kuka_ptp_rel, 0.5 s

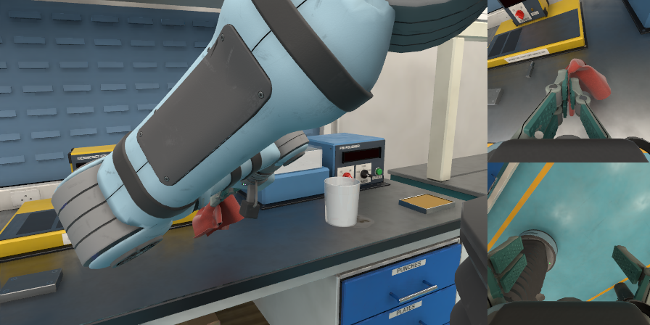R joints 68 21 46 9 -115 -16, 521 -388 184, 0 0 -100, 0 -100 0, 120. L joints -10 54 128 -1 -94 58, 362 507 148, 47 69 -56, 68 -68 -28, 2. Torso joints 346. Camera -171 233 339, 90 37 -21, 37 -93 -4

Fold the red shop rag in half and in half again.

L: PTP_REL {A1 0.86, A2 -15.55, A3 -7.44, A4 -26.49, A5 7.27, A6 4.38}
L: GRIP(0.0)
